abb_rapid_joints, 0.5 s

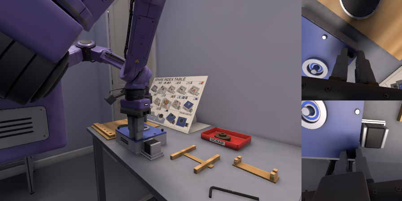R joints 145 17 42 130 -40 -52 74, 342 -81 70, 0 0 -100, 24 -97 0, 18. L joints 120 21 56 103 -44 -76 23, 462 54 70, 0 0 -100, 91 40 0, 19. Torso joints 672. Base. Camera 86 -498 253, 61 78 -14, 79 -61 -2
T_ROB_R: MoveAbsJ [144.5,17.1,41.7,130.3,-39.7,-52.0,74.1], vmax, fine, tool0;
T_ROB_R: g_MoveTo 17.7;
T_ROB_L: MoveAbsJ [119.5,21.3,56.3,102.8,-44.1,-76.5,23.1], vmax, fine, tool0;
T_ROB_L: g_MoveTo 18.6;
Set_torso [672.0];
Set_base [0.0,0.0,0.0];

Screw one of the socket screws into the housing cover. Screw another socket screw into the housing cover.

T_ROB_R: MoveAbsJ [130.3,29.2,53.1,130.3,-50.6,-69.0,13.4], vmax, fine, tool0;
T_ROB_L: MoveAbsJ [131.9,11.1,42.2,102.8,-31.2,-62.3,85.3], vmax, fine, tool0;
